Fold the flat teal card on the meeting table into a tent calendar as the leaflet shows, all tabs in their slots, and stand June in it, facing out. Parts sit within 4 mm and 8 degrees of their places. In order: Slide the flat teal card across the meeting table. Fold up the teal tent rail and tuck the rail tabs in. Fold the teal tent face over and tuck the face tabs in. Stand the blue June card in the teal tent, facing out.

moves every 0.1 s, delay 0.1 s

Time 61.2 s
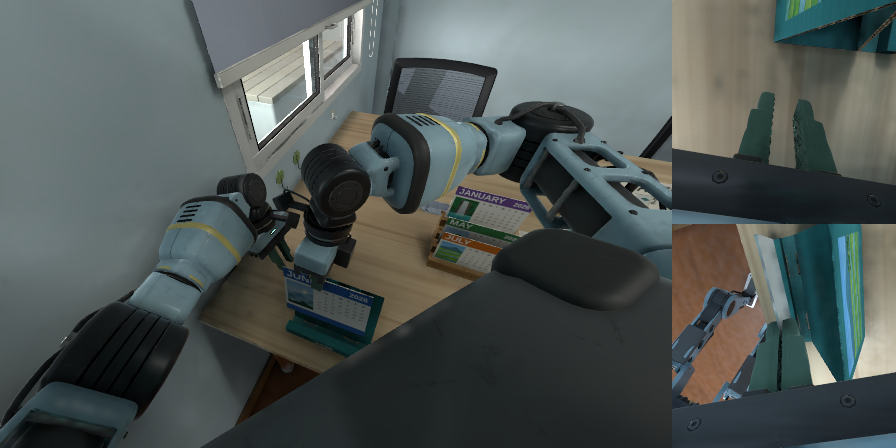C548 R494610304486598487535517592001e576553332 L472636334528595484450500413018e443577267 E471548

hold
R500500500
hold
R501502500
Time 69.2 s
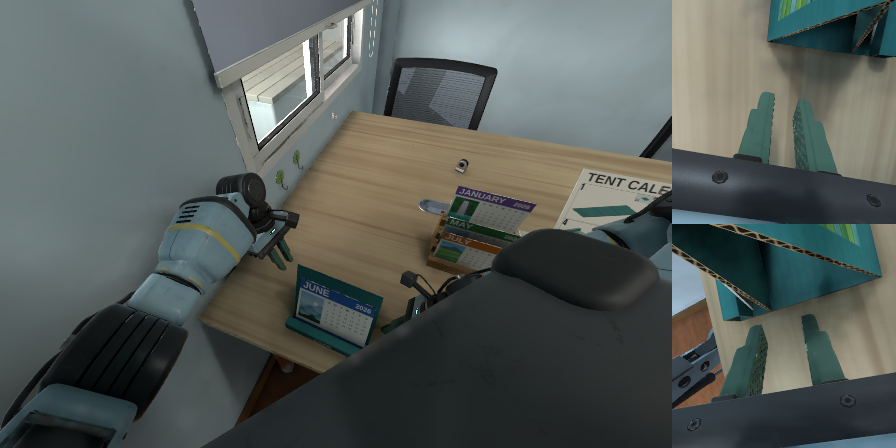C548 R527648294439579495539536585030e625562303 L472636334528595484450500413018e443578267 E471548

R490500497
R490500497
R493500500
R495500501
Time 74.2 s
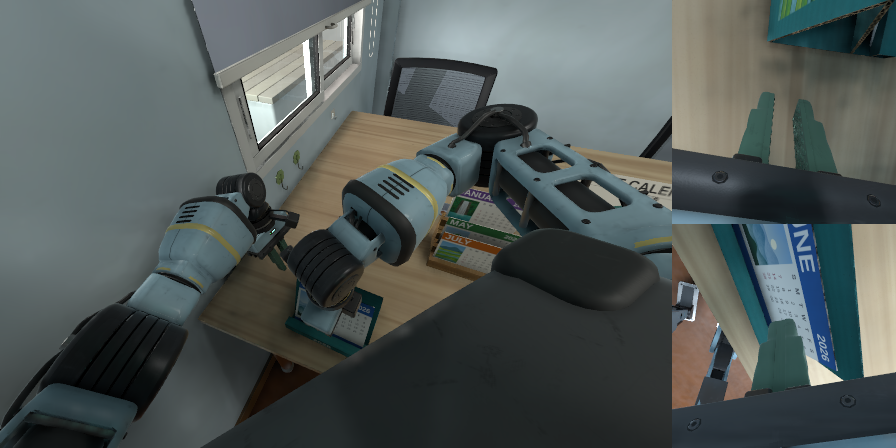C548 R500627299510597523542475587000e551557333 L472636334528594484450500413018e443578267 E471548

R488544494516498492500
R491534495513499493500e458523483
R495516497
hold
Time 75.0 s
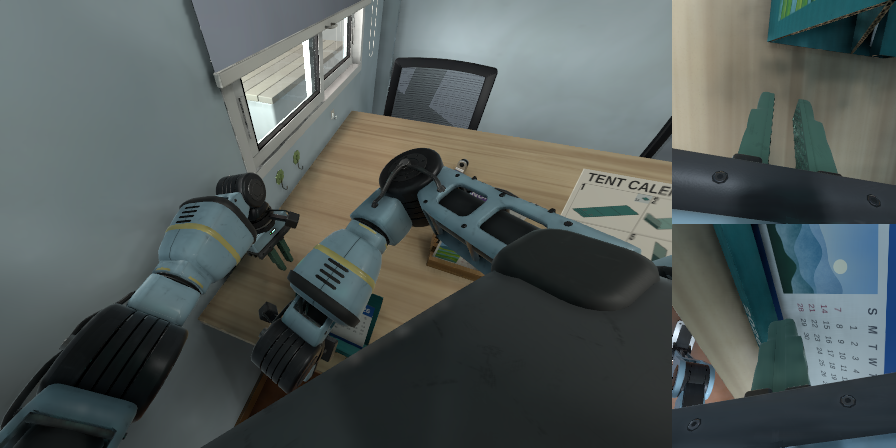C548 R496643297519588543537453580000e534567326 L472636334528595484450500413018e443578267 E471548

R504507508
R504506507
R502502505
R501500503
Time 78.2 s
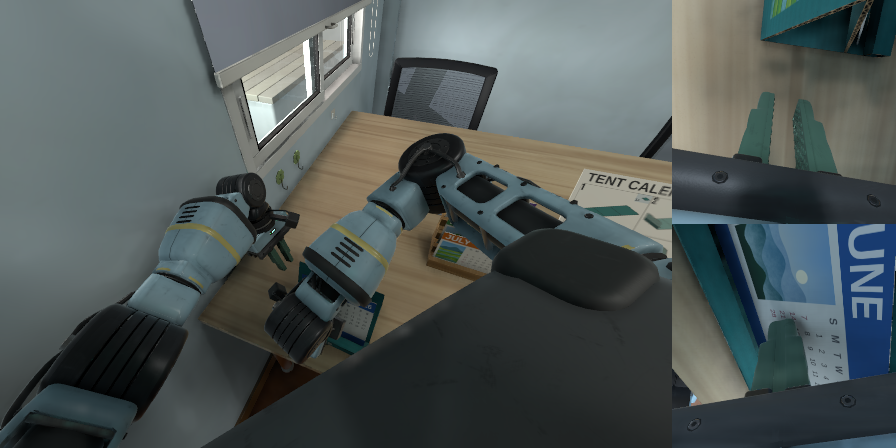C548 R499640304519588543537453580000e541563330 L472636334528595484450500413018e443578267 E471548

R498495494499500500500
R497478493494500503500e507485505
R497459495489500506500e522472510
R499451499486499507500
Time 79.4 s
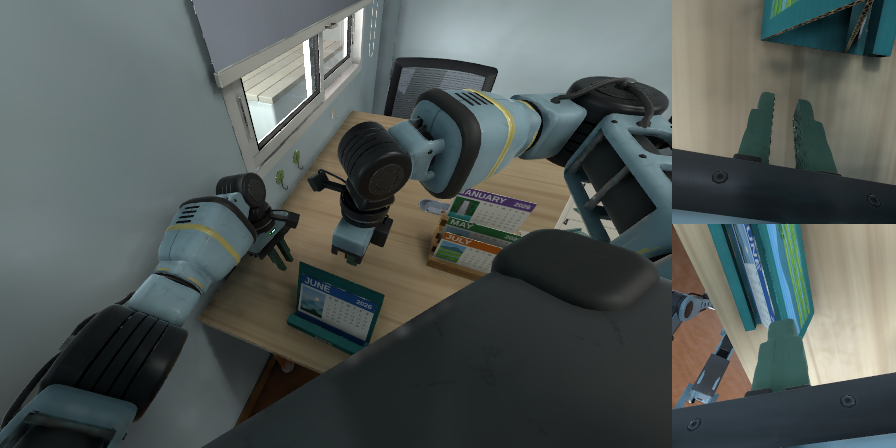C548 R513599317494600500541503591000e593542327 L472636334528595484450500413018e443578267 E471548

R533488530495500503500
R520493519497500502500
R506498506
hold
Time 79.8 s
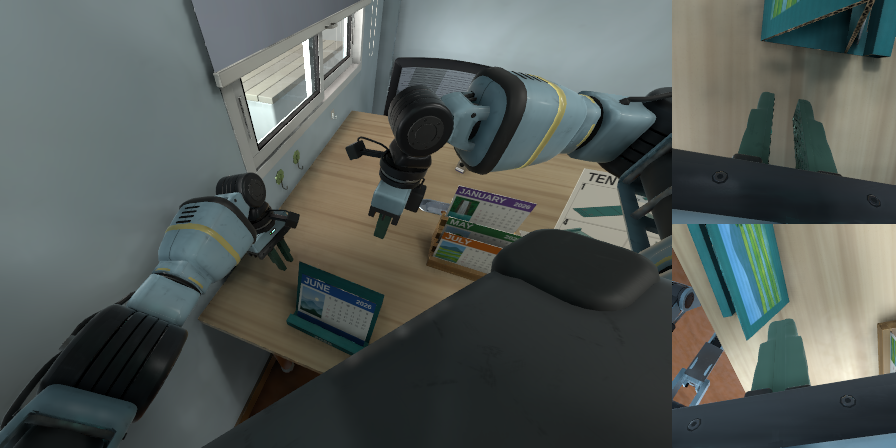C548 R522595326490599495541509591000e605543322 L472636334528595484450500413018e443578267 E471548

hold
R500500500500500500540 L500500500500500500540
R501500500500500500540 L500500500500500500540
R500500500500500500540 L500500500500500500536
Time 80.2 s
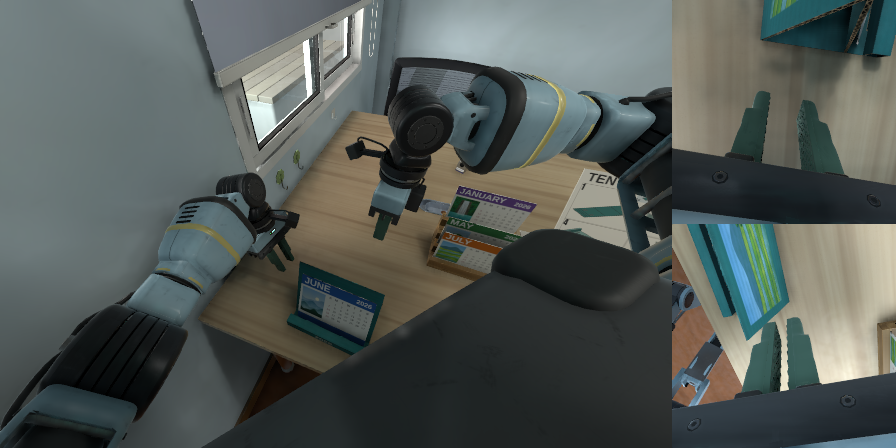C548 R522595325490599495541509591022e605543322 L472636334528595484450500413039e443578267 E471548

R500500500500500500540
R500500500500500500534
hold
hold
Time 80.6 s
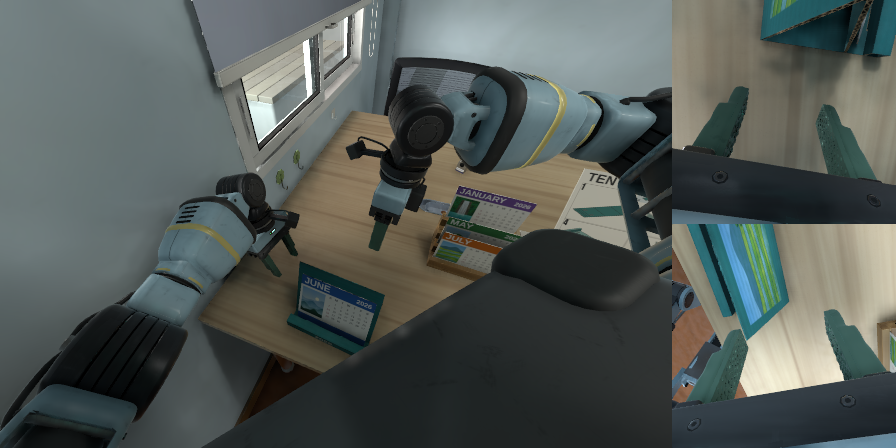C548 R523595325490599495541509591070e605543322 L472636334528595484450500413060e443578267 E471548

hold
hold
hold
hold
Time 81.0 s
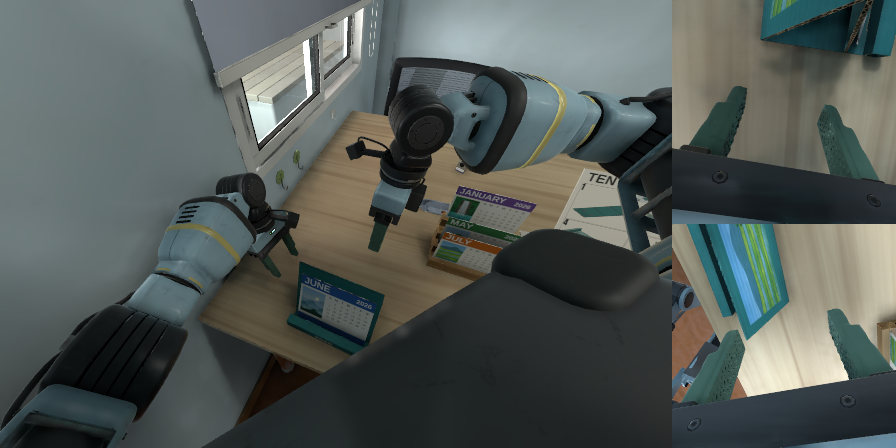C548 R523595325490599495541509591070e605543322 L472636334528594484450500413060e443578267 E471548

hold
hold
hold
hold
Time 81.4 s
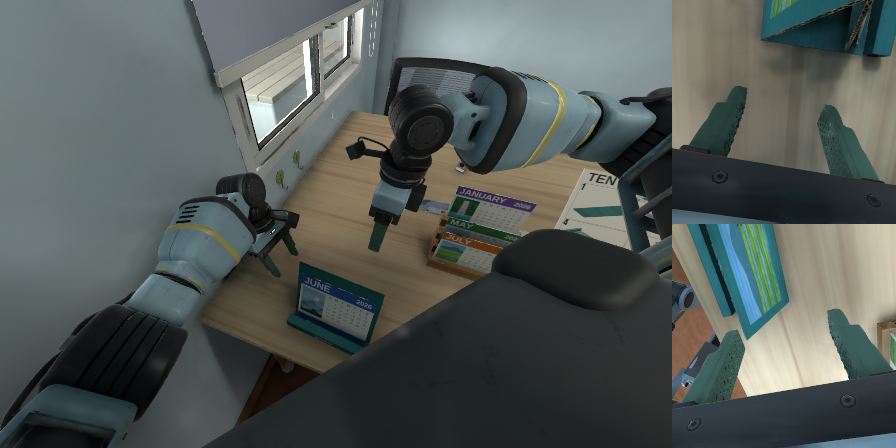C548 R523595325490599495541509591070e605543322 L472636334528594484450500413060e443578267 E471548

done
